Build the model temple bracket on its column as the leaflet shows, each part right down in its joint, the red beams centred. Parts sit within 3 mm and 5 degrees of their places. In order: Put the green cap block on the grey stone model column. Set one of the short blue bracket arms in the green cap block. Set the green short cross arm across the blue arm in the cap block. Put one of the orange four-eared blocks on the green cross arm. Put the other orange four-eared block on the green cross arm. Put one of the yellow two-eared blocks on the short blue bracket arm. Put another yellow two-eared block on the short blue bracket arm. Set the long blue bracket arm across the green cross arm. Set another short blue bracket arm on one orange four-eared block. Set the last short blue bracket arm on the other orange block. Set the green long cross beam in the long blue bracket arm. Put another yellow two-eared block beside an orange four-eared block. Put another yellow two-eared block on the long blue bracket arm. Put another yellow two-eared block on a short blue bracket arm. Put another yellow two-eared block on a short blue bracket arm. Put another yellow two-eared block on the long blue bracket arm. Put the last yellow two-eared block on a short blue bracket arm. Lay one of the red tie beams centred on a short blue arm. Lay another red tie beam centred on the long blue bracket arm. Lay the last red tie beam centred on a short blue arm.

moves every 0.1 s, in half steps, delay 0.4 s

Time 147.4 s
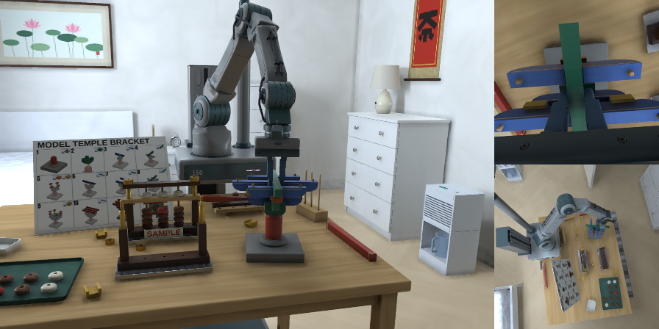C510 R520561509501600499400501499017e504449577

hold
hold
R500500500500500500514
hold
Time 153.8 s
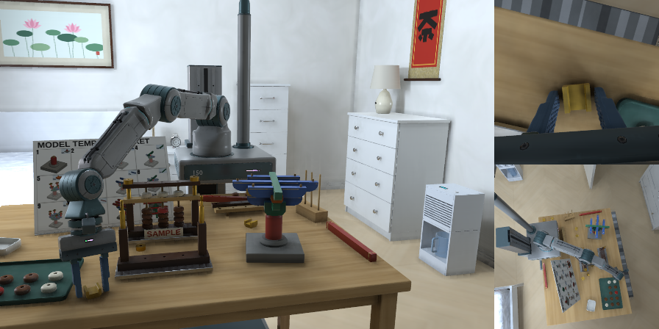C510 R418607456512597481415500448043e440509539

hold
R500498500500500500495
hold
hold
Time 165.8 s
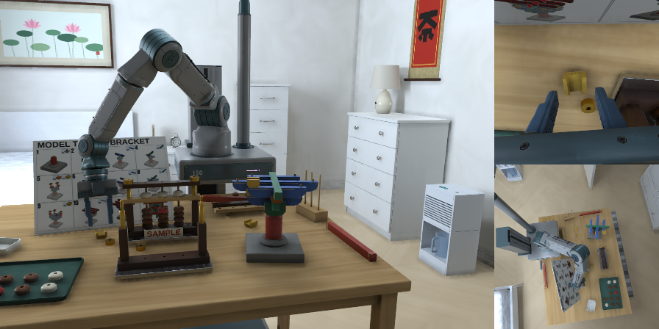C510 R393599537513595472591500542045e439473552

R498522498500502502495
R500524500
R502524500500500500500
R500522500
R500518500
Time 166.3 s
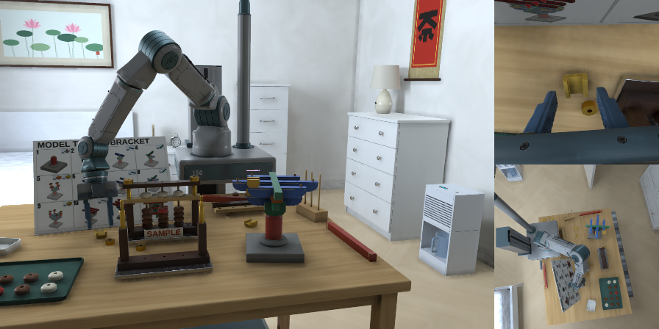C510 R393600537513595472591500542048e438474552

R500514500
R500508500
R500504500
hold
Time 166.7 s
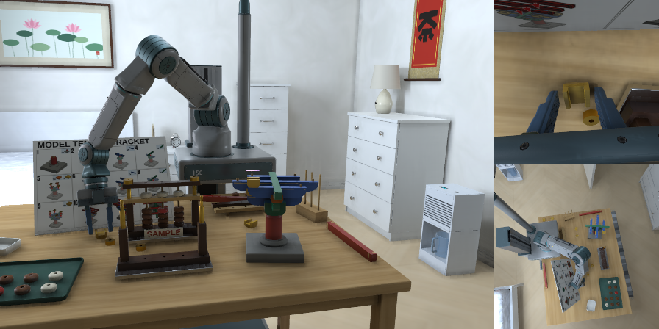C510 R393605537512595472591500542044e437477550

hold
R500500500500500500495
hold
R500500500500500500495
hold
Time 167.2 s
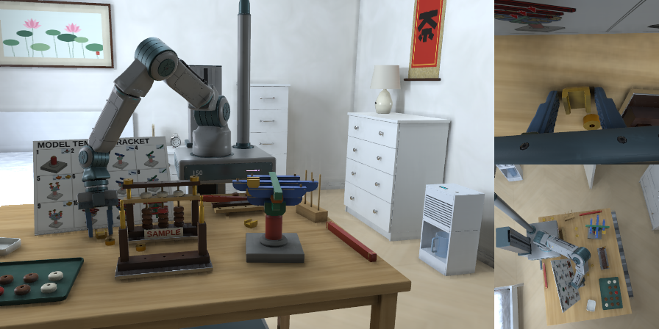C510 R393607537512595472591501542044e436479550

R500498500500500500495
hold
R500500500500500500495
hold
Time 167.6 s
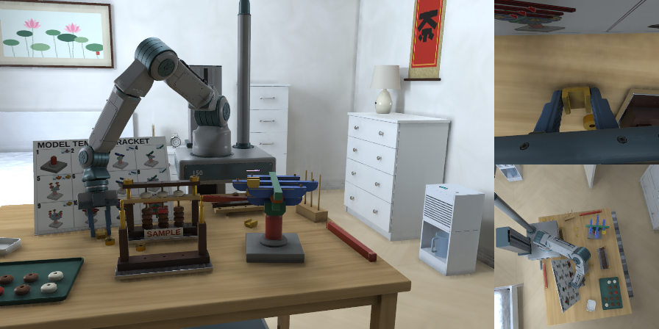C510 R393607537512595472591501542033e436479550

hold
hold
R500486500
R500472500e514482503
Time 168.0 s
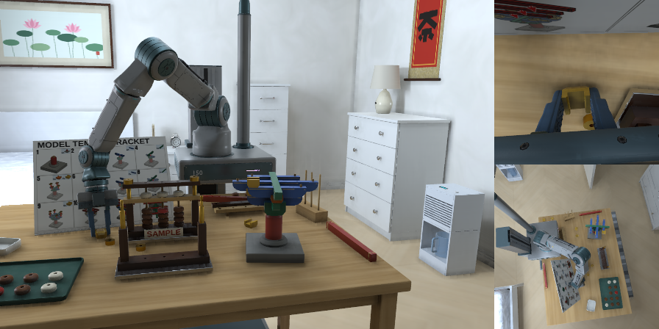C510 R393607537512595472591501542030e436479550

R498458500
R498450500
R496436498
R496426498
R498414498
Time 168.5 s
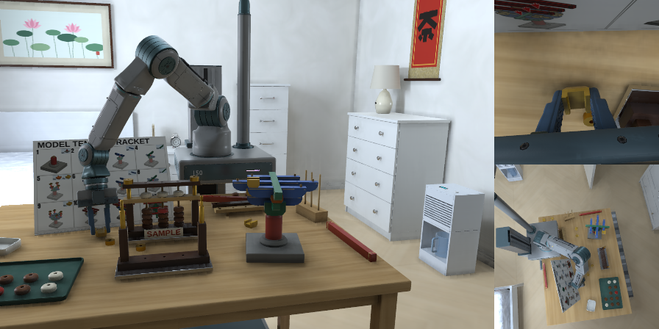C510 R393604537512595472591501542030e437477550

R496404498
R496396498e539442536
R494394497e541446538
R496392496500496500500e539448541
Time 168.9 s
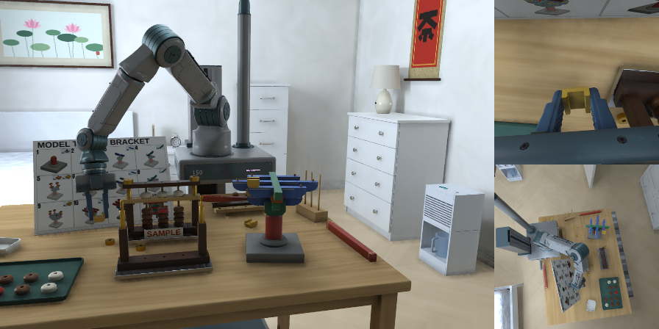C510 R392592536512595472591501542030e441468554

R502392496500494500500e534448545
R523398492500486500500e540450546
R545410488500480500500
R572436482500474498500
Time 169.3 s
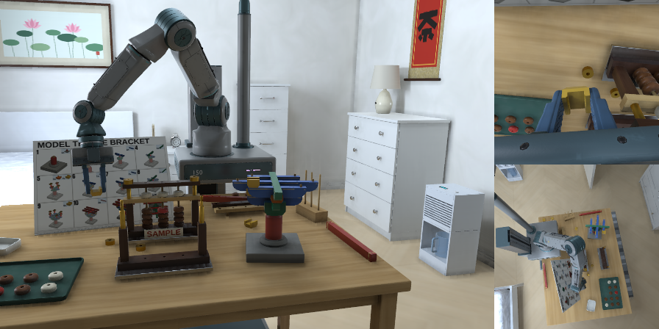C510 R391571536512595472591501542030e449456561

R592460480500470498500
R604482479500466498500
R608492477500464500500
R608498477500464500500
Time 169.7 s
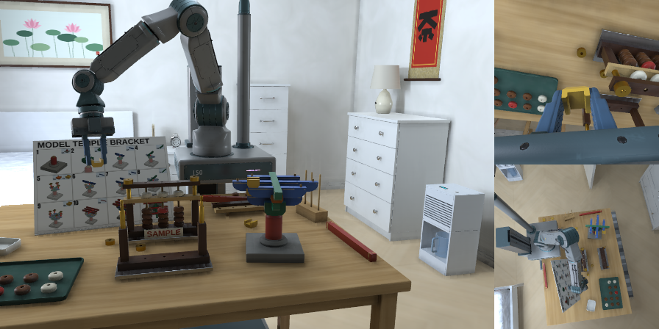C510 R395550534514595473587501550030e457446571

R610498477500462500500
R610498479500462498500
R608498481500460498500e537494517
R606498481500460500500
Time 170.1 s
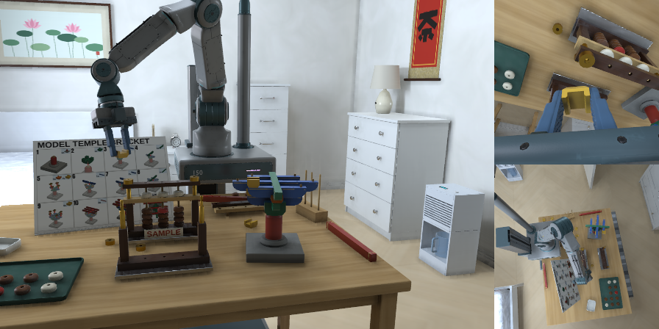C510 R416545530520595477573501568030e467439579

R608498481500462500500
R608498481500462500500
R606500481500464498500
R608500479500466498500
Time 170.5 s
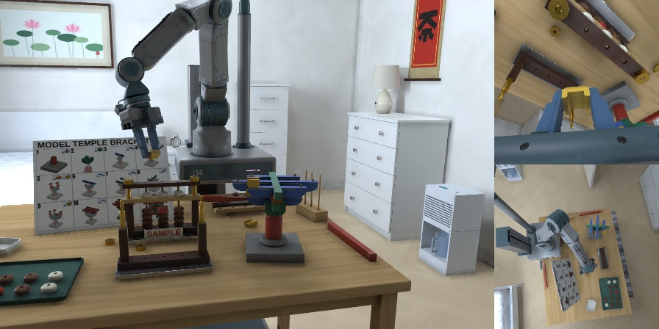C510 R438545526526595483552501585030e474437584

R606500481500468498500
R602500481500470500500
R596504482500476500500
R586512483500482500500
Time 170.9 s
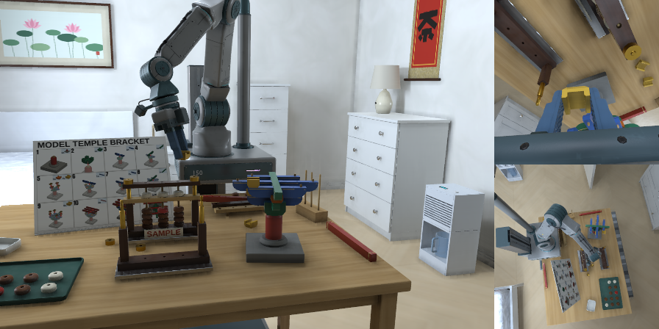C510 R460544522530595491528501596030e481436587

R574520484500486498500
R555526487500492498500
R537532491500496500500
R520532496e519514484
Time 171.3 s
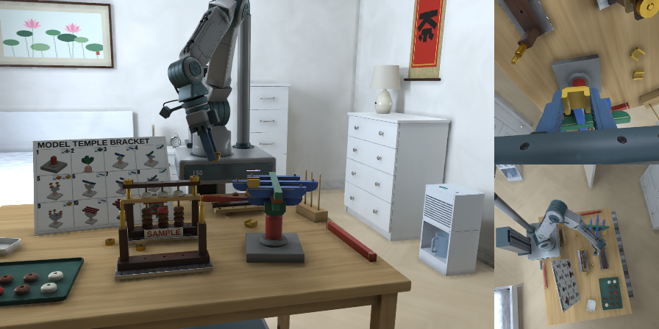C510 R481545518531595498507500600030e487438586

R510526499e515512485
R502516498
hold
hold
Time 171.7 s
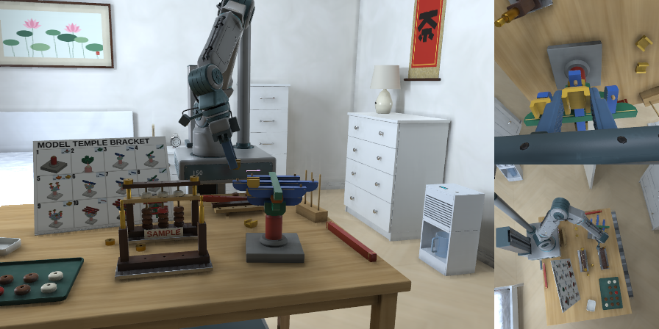C510 R494550515531595500500500600030e492441583

hold
R500502502
R500504502498500502500
R500506502
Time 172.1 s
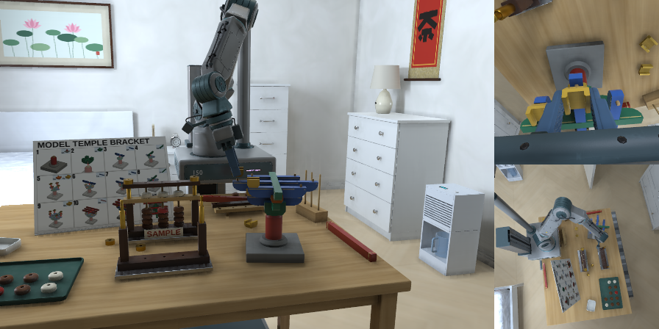C510 R495554515531595500500500600030e494442581

R500508502
R498508500
R498508500
R500506500
R500508500
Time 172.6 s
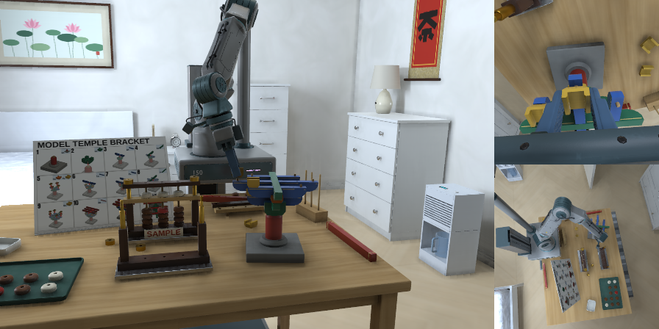C510 R495554515530595499500501600030e494442581

R500506500
R500506500
hold
hold
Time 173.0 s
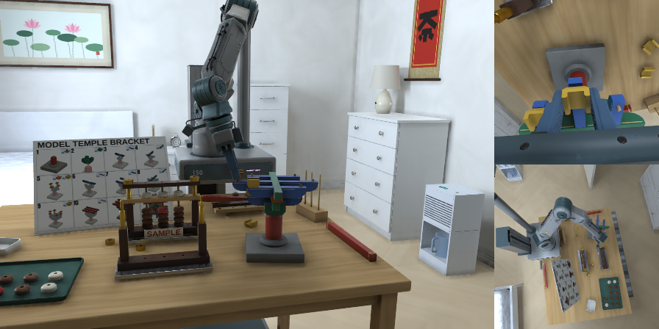C510 R495556515530595499500501600030e494443580

hold
R500500500500500500514
hold
hold
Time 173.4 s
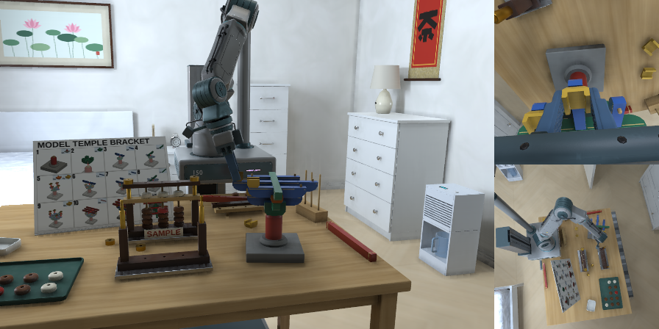C510 R495557515530595499500501600030e495443580

hold
hold
hold
R500488500
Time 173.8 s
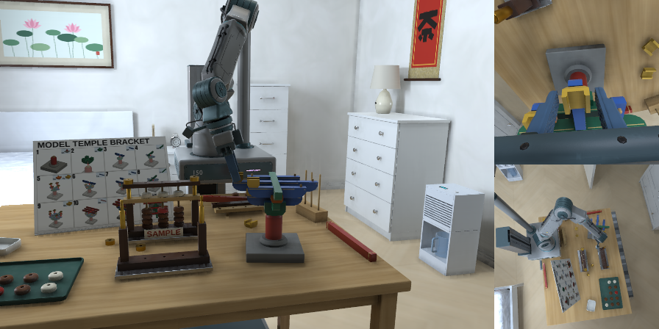C510 R495557515530595499500501600044e495443580

R500476502
R500462502
R502456504
R504454518500496502500
R508456541502490504500
R512470565501484506500
R517484582499478508500
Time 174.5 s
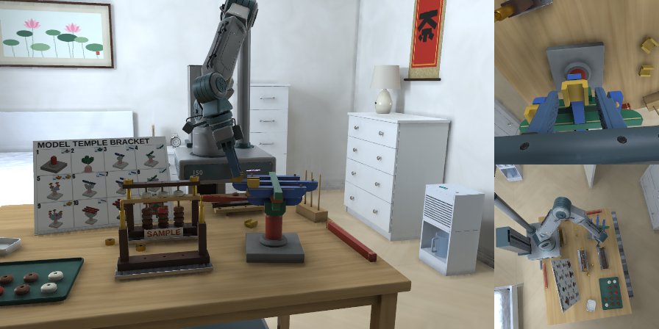C510 R495553515530595499500501600044e494442582

R520500594499474510500
R521508600499470510500
R521518600499466512500
R522528596497464512500
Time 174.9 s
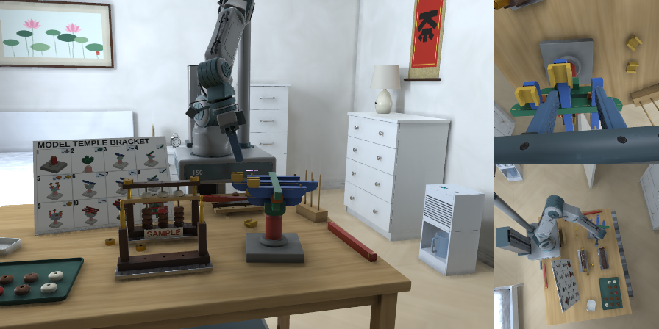C510 R496545523528596501494501600044e491436592

R521542586495464512500
R515554578495466512500
R511572561495466512500
R506584547495464510500
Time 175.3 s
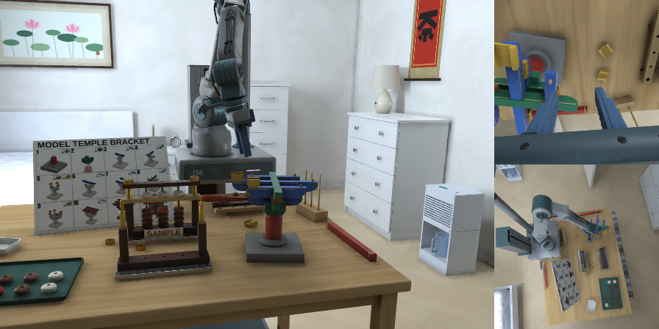C510 R501546542520598505473501596044e487430605

R503596530495466510500
R500600518493468509500
R499598508493472507500
R498590504494476505504
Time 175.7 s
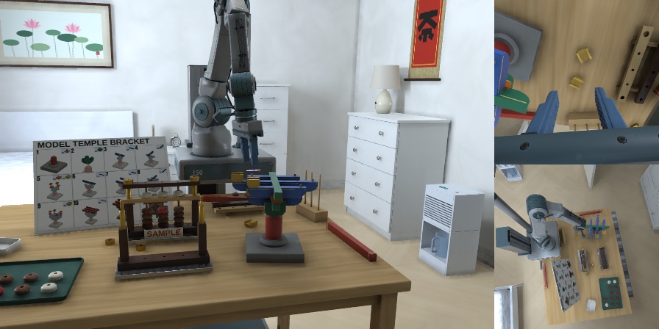C510 R505557559511599505450501587044e488429609

R498580500496482504500
R498572500496486504497
R500560500498492502500
R502550500
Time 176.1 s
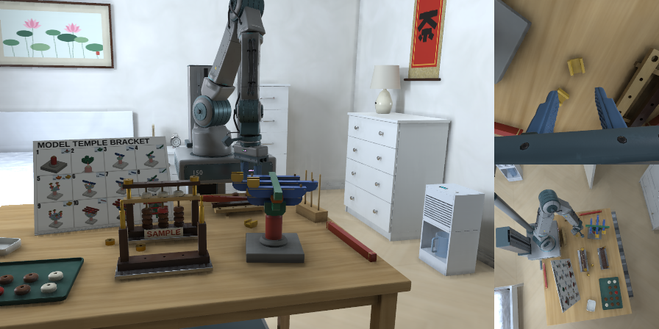C510 R505577563503600502432500573044e500437595

R502540498
R502530498
R500516500
R500506500
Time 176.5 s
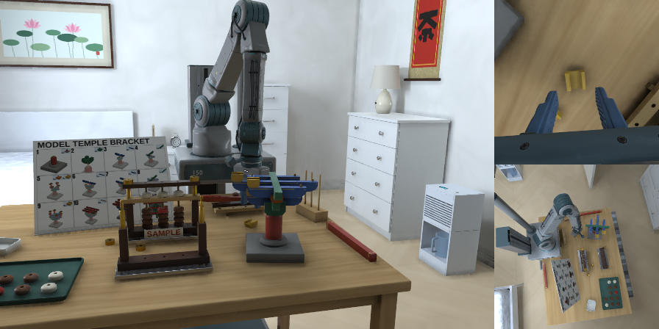C510 R505592564500600500424500565046e502447579

hold
hold
R500508500500500500503
R500516500
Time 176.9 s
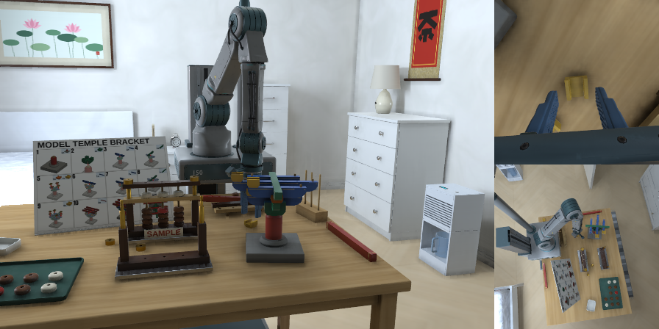C510 R505599563500600500424500565046e500452570

R500524498498500500495
R500526498
R498526500
R500524500
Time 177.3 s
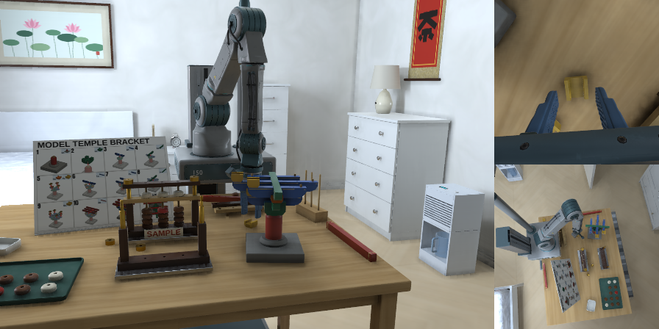C510 R505600564501600500424500565049e499453569

R500520502
R500516502
R500508500
hold
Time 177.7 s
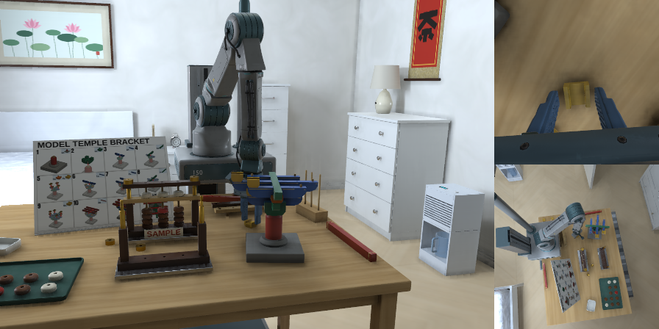C510 R505605563501600499424501565044e497458563

hold
R500500500500500500495
hold
hold
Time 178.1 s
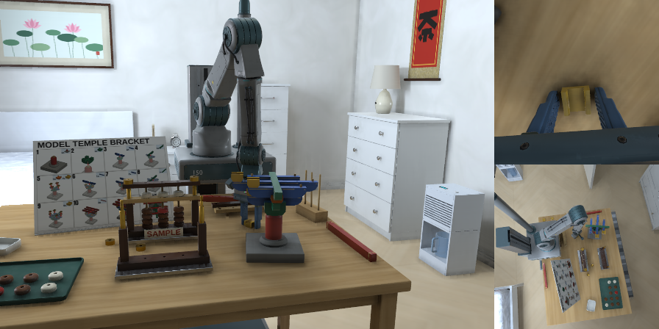C510 R505608564501600499424501565044e496461560

R500500500500500500495
hold
R500500500500500500495
hold
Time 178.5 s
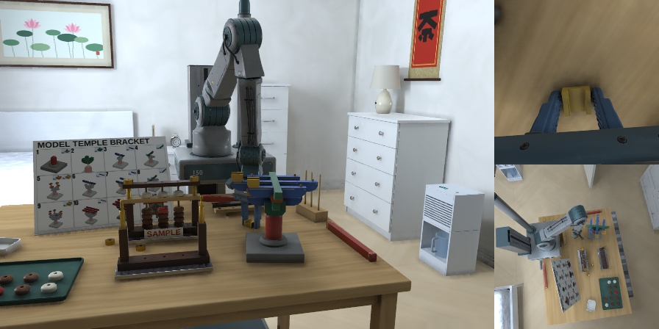C510 R505608563501600499424501565039e496462560

R500500500500500500495
hold
hold
hold
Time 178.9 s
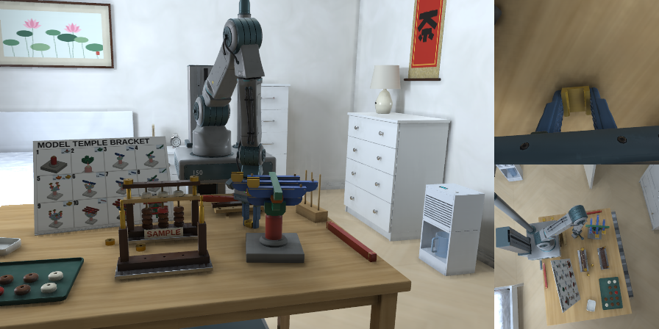C510 R505608563501600499424501565030e496462560

hold
R500488500
R500474500
R498458500
R498448500
R498436500500504500500
R500428500500510500500
